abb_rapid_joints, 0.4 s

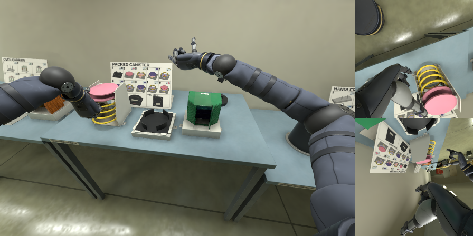R joints 88 54 -72 96 53 -19 -99, 722 -224 408, 90 2 43, 25 80 -55, 72, tips 15 -12 123, 15 106 124, 6 43 75, -10 40 66, -21 39 60. L joints 97 35 -88 83 -107 72 44, 719 181 218, 94 -10 -34, 34 -3 94, 72, tips 15 12 123, 15 -105 124, 6 -43 74, -10 -40 66, -22 -39 60. Torso joints 657. Base. Head -17 38. Camera 133 -26 531, 75 -23 -62, -29 -96 0
T_ROB_R: MoveAbsJ [87.8,54.4,-72.1,95.7,53.1,-19.1,-98.9], vmax, fine, tool0;
T_ROB_R: g_MoveTo 71.7;
T_ROB_R: Set_thumb [15.1,-12.3,123.0];
T_ROB_R: Set_index [15.5,105.5,123.8];
T_ROB_R: Set_middle [6.0,43.3,74.6];
T_ROB_R: Set_ring [-10.0,39.9,66.2];
T_ROB_R: Set_little [-21.4,39.3,59.9];
T_ROB_L: MoveAbsJ [97.5,34.9,-88.3,82.6,-107.3,72.1,44.4], vmax, fine, tool0;
T_ROB_L: g_MoveTo 71.6;
T_ROB_L: Set_thumb [15.1,12.3,123.0];
T_ROB_L: Set_index [15.0,-105.5,123.6];
T_ROB_L: Set_middle [6.0,-43.3,74.4];
T_ROB_L: Set_ring [-9.9,-39.7,65.8];
T_ROB_L: Set_little [-21.6,-38.6,59.9];
Set_torso [657.0];
Set_base [0.0,0.0,0.0];
Set_head [-17.1,38.0];

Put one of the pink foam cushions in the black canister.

T_ROB_R: MoveAbsJ [91.8,54.1,-78.1,90.3,79.2,-40.7,-86.8], vmax, fine, tool0;
T_ROB_R: g_MoveTo 71.3;
T_ROB_R: Set_thumb [14.9,-11.9,123.1];
T_ROB_R: Set_index [15.4,105.6,124.0];
T_ROB_R: Set_middle [5.9,43.3,75.3];
T_ROB_R: Set_ring [-10.3,40.1,66.7];
T_ROB_R: Set_little [-21.2,39.3,59.9];
T_ROB_L: MoveAbsJ [97.2,34.9,-87.8,82.6,-107.5,72.5,44.4], vmax, fine, tool0;
T_ROB_L: g_MoveTo 71.3;
T_ROB_L: Set_thumb [15.0,12.0,123.1];
T_ROB_L: Set_index [15.4,-105.7,124.2];
T_ROB_L: Set_middle [6.0,-43.2,74.2];
T_ROB_L: Set_ring [-9.9,-39.8,65.7];
T_ROB_L: Set_little [-21.4,-38.6,59.8];
